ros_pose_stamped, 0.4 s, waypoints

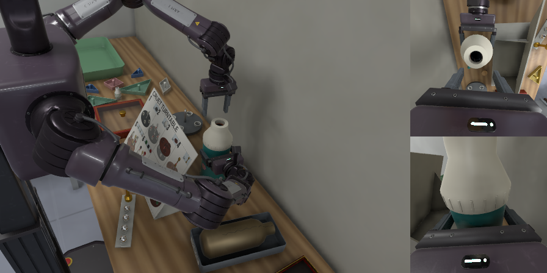R 562 8 922, 9 98 -17, 100 -9 0, 103. L 556 36 1086, 1 0 -100, -99 14 -1, 68. Base. Camera 81 -700 1697, 40 66 -64, 89 -46 8
right_pose: {position: {x: 0.5615, y: 0.0075, z: 0.9216}, orientation: {x: -0.565, y: -0.516, z: -0.477, w: 0.433}}
right_gripper: {position: 0.1029}
left_pose: {position: {x: 0.5557, y: 0.0358, z: 1.0864}, orientation: {x: -0.655, y: 0.756, z: -0.003, w: 0.002}}
left_gripper: {position: 0.0680}
base: {forward: 0.0000, left: 0.0000, turn_left: 0.000}

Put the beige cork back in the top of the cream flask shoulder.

right_pose: {position: {x: 0.5625, y: 0.0084, z: 0.9215}, orientation: {x: -0.563, y: -0.519, z: -0.474, w: 0.434}}
right_gripper: {position: 0.0931}
left_pose: {position: {x: 0.5404, y: 0.1121, z: 1.0063}, orientation: {x: -0.915, y: 0.403, z: -0.001, w: 0.000}}
base: {forward: 0.0004, left: -0.0003, turn_left: 0.000}
